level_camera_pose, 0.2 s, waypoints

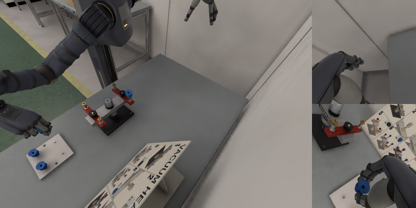R -396 473 246, 0 100 0, 98 0 -22, 20, tips 15 28 124, 24 63 126, 6 62 125, -10 42 56, -22 42 51. L 209 274 717, 0 100 0, -97 0 23, 96, tips 15 12 123, 21 -106 124, 4 -106 125, -13 -107 122, -28 -104 102. Base. Camera 587, 2 78 62, 100 -3 0
R401618311500600500598500478020t500500500i500500500m500500500r500500500l500500500 L552569429500600500403500523096t500500500i500500500m500500500r500500500l500500500 B500500500

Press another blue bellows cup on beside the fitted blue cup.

R405612314500600500599500487005t501520494i498489497m499490496
